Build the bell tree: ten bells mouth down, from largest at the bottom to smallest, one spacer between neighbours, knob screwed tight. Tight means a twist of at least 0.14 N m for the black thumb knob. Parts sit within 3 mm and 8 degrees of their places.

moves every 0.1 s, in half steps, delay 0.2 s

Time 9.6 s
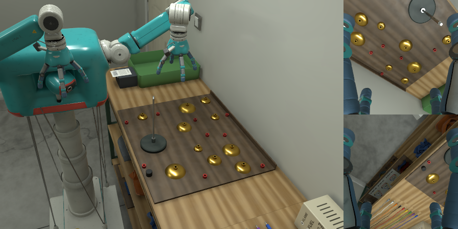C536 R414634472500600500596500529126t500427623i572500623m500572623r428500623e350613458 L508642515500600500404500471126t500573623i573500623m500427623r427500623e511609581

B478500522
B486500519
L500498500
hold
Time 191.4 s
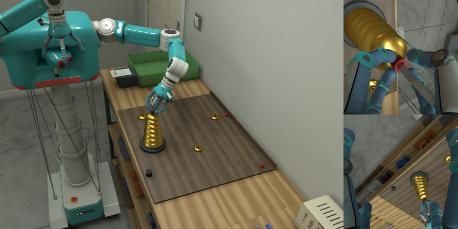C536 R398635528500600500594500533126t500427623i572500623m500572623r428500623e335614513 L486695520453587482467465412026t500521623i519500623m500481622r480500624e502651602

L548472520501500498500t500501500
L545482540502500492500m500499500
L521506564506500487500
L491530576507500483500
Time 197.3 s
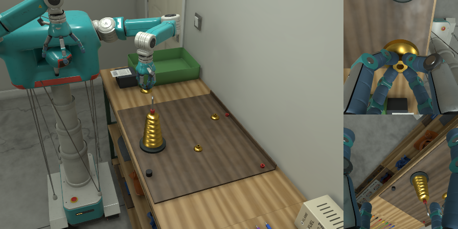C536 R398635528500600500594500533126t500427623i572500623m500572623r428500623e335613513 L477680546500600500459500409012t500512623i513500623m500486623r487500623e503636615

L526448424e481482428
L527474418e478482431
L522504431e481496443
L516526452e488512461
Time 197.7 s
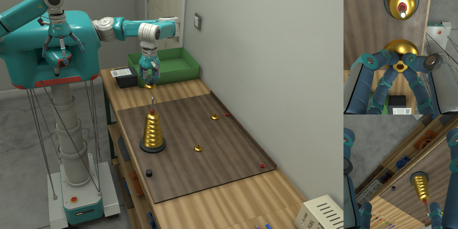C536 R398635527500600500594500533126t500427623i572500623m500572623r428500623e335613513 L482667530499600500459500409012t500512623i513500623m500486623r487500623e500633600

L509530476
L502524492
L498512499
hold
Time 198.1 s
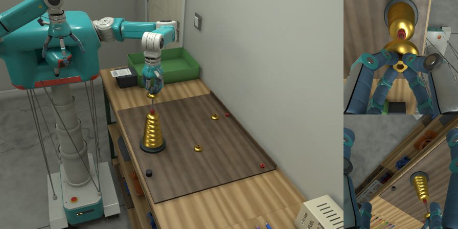C536 R399635527500600500594500533126t500427623i572500623m500572623r428500623e335614513 L486672521500600500459500409012t500512623i513500623m500486623r487500623e497634591

hold
hold
L499496502
L498498499
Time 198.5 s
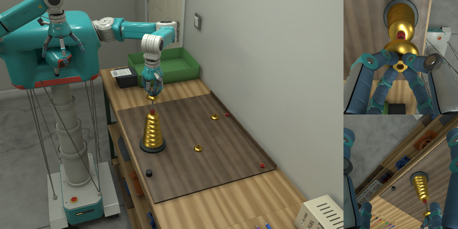C536 R398635527500600500594500533126t500427623i572500623m500572623r428500623e335613513 L485674521500600500459500409012t500512623i513500623m500486623r487500623e498635590

L499502498
L499504498
L500504500
L499506502
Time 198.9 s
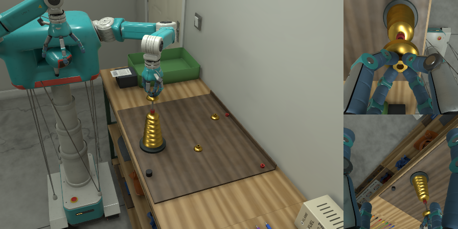C536 R398635528500600500594500533126t500427623i572500623m500572623r428500623e335613513 L485674520500600500459500409012t500512623i513500623m500486623r487500623e498636590

hold
L498500501
hold
hold
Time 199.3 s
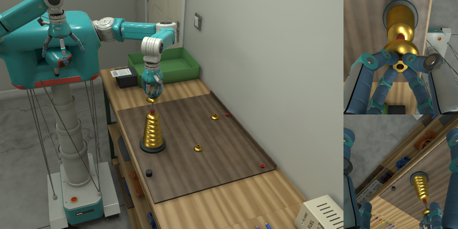C536 R398635528500600500594500533126t500427623i572500623m500572623r428500623e335613513 L485676520500600500459500409012t500512623i513500623m500486623r487500623e498636590

hold
hold
hold
L497494503
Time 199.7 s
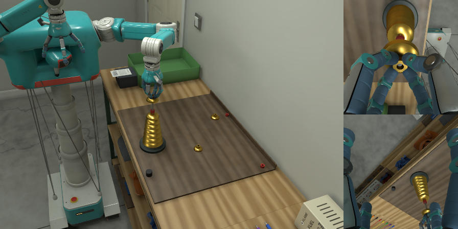C536 R398635528500600500594500533126t500427623i572500623m500572623r428500623e335613513 L485676520500600500459500409012t500512623i513500623m500486623r487500623e498636590

hold
hold
Lm500515492
hold
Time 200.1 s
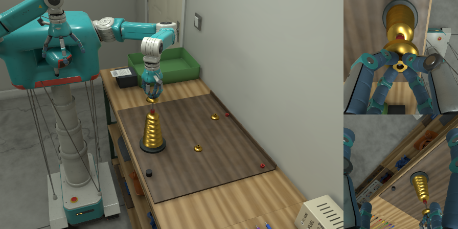C536 R399635527500600500594500533126t500427623i572500623m500572623r428500623e335613513 L485676520500600500459500409012t500512623i513500623m500486623r487500623e498636590

L499500502
L498520501
L498542501
L498556501
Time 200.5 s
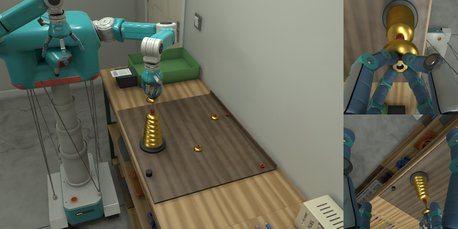C536 R398635528500600500594500533126t500427623i572500623m500572623r428500623e335613513 L485677520500600500459500409012t500512623i513500623m500486623r487500623e498637590

L496556501
L498544501
L498528501
L498512501
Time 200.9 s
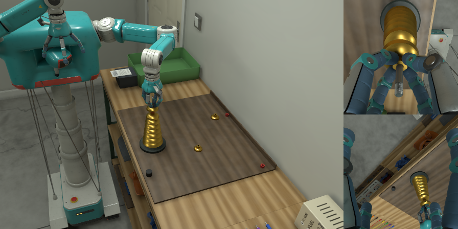C536 R399635528500600500594500533126t500427623i572500623m500572623r428500623e335613513 L485689520500600500459500409012t500511623i513500623m500486623r488500623e498641591

hold
hold
hold
Lt500495498i493500497m500508496r506500497
Lt500501500i499500500m500501500r501500500
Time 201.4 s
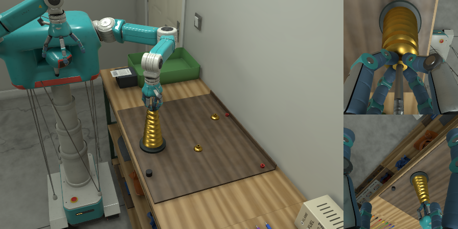C536 R399635528500600500594500533126t500427623i572500623m500572623r428500623e335613513 L485692520500600500459500409012t500511623i513500623m500486623r487500623e499643591

Lt500501500i501500500m500499500r499500500
Lt500503500i502500500m500497500r497500500
Lt500503499i503500499m500497499r496500499
Lt500508499i508500499m500492499r492500500
Lt500510500i510500500m500491500r491500501
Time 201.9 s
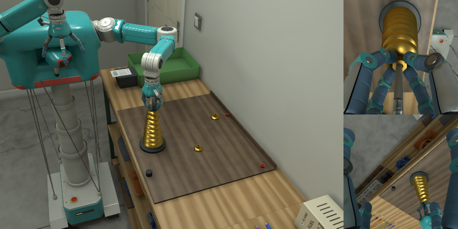C536 R398635528500600500594500533126t500427623i572500623m500572623r428500623e335613513 L485692520500600500459500409016t500514624i515500624m500484624r486500623e499643591

Lt500508500i507500500m500494500
Lr496500500
Lm500499500
L499488502
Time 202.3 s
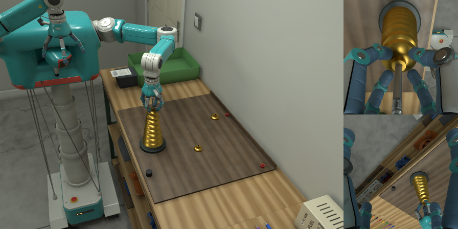C536 R398635528500600500594500533126t500427623i572500623m500572623r428500623e335613513 L485692520500600500459500409034t500523623i523500623m500476623r478500623e499643591

L499472502
L501448502
L501424502
L511416513
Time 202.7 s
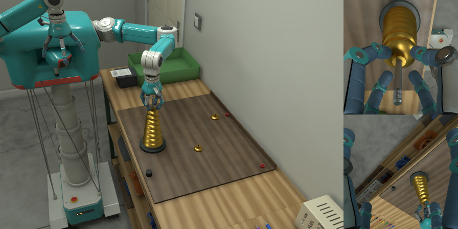C536 R398635527500600500594500533126t500427623i572500623m500572623r428500623e335613513 L485689520500600500459500409036t500525623i524500623m500476623r476500623e499642591

L528422535
L544448556
L560486575
L566518581
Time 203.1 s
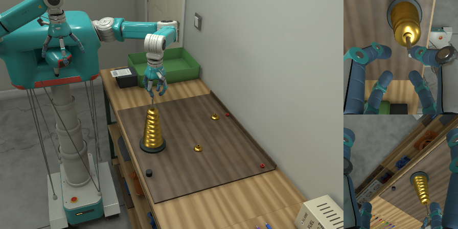C536 R398635527500600500594500533126t500427623i572500623m500572623r428500623e335613513 L489672524500600500459500409036t500525623i524500623m500476623r476500623e499636593

L567532579
L565538579
L565540579
L565542579
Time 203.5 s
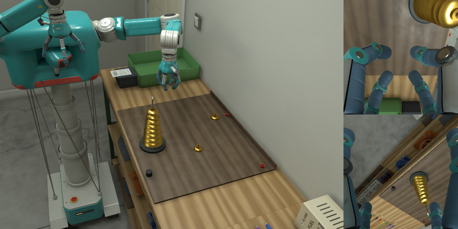C536 R398635528500600500594500533126t500427623i572500623m500572623r428500623e335613513 L503677541500600500459500409036t500525623i524500623m500476623r476500623e503634611

L566546577
L566546575
L566546575
L566544577
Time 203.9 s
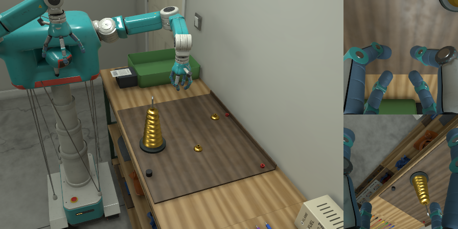C536 R398635528500600500594500533126t500427623i572500623m500572623r428500623e335613513 L518688558500600500459500409036t500525623i524500623m500476623r476500623e502632627

L564544576
L562544574
L564544574
L566544577
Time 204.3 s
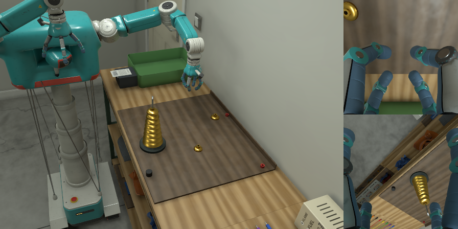C536 R398635528500600500594500533126t500427623i572500623m500572623r428500623e335613513 L532698574500600500459500409036t500525623i524500623m500476623r476500623e500629637

L566546577
L564546574
L563546572
L561548569
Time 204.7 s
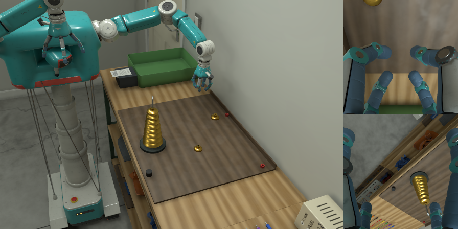C536 R398635528500600500594500533126t500427623i572500623m500572623r428500623e335613513 L546709591500600500459500409036t500525623i524500623m500476623r476500623e499629640

L558550566
L548552557
L537550544
L525544530e507536483
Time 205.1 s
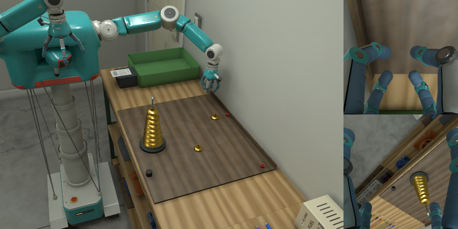C536 R398635528500600500594500533126t500427623i572500623m500572623r428500623e335613513 L559720605500600500459500409036t500525623i524500623m500475623r476500623e501636639

L512534516e504524487
L505520505e505516489
hold
hold
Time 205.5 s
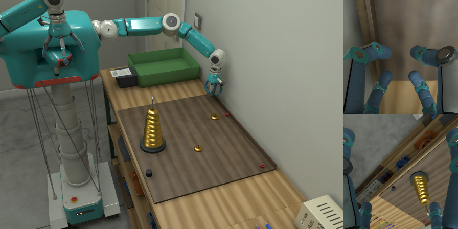C536 R398635528500600500594500533126t500427623i572500623m500572623r428500623e335613513 L564729610500600500459500409036t500525623i524500623m500476623r476500623e503644636

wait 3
L500496500
hold
L500498500
L500498500
hold
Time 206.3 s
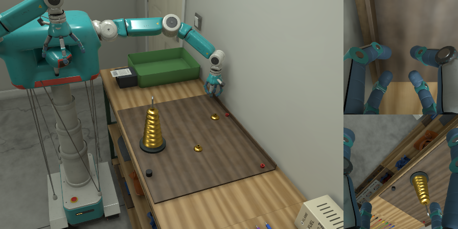C536 R398635528500600500594500533126t500427623i572500623m500572623r428500623e335613513 L564730610500600500459500409036t500525623i524500623m500476623r476500623e503645635

hold
B502500500
B507500500
B515500500
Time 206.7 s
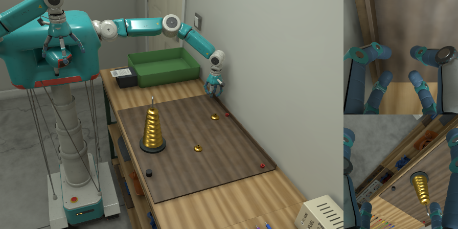C536 R398635528500600500594500533126t500427623i572500623m500572623r428500623e335613513 L564730610500600500459500409036t500525623i524500623m500476623r476500623e503645635

B523500500
B531500500
B539500501
B546500501
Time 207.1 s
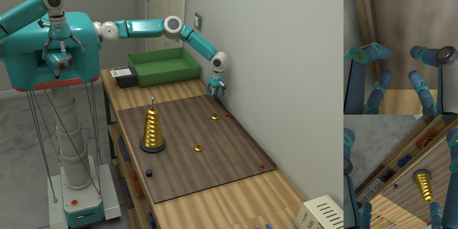C536 R401635520500600500594500533126t500427623i572500623m500572623r428500623e337613507 L567730603500600500459500409036t500525623i524500623m500476623r476500623e505645629

B552500501
B558500501
B562500502
B566500502
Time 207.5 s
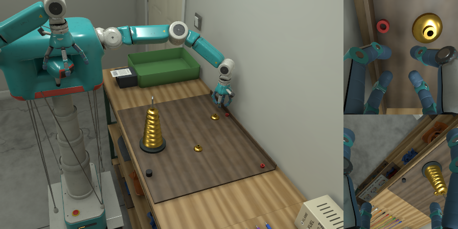C536 R408635501500600500594500533126t500427623i572500623m500572623r428500623e344613489 L574730583500600500459500409036t500525623i524500623m500476623r476500623e512645611

B569500502
B570501503
B571501503
B571501500
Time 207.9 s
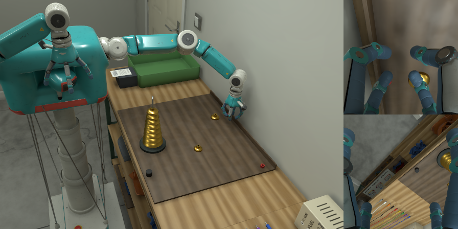C536 R418635473500600500594500534126t500427623i572500623m500572623r428500623e353613462 L583730556500600500459500409036t500525623i524500623m500476623r476500623e521645584

B570501498
B567501499
B564501499
B560500498
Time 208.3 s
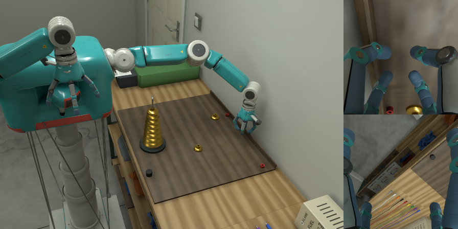C536 R429635445500600500594500534126t500427623i572500623m500572623r428500623e365613433 L594730529500600500460500408036t500525623i524500623m500476623r476500623e531645557

B555500498
B548500498
B542500498
B535500498
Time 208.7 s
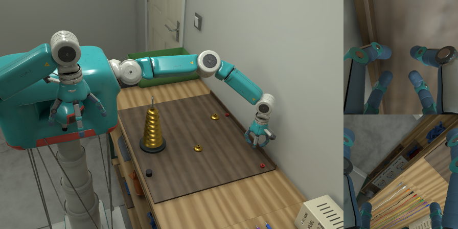C536 R438635421500600500594500535126t500427623i572500623m500572623r428500623e374613409 L602730506500600500460500408036t500525623i524500623m500476623r476500623e540645533

B527500498
B519500499
B511500499
hold
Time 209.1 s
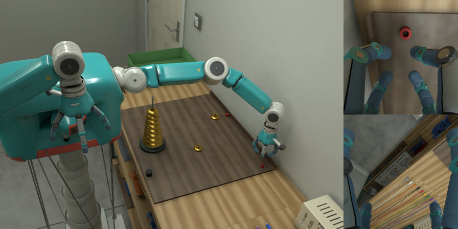C536 R443635408500600500594500535126t500427623i572500623m500572623r428500623e379613394 L607730493500600500460500408036t500525623i524500623m500476623r476500623e546645518

hold
hold
hold
hold
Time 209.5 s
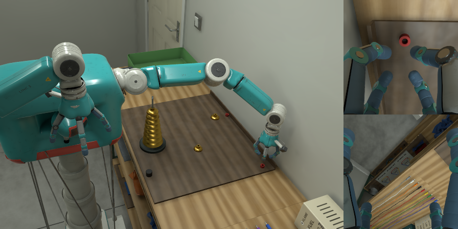C536 R443635407500600500594500534126t500427623i572500623m500572623r428500623e380613392 L608730491500600500460500408036t500525623i524500623m500476623r476500623e547645515

hold
hold
L496516493500502500500
L497536482
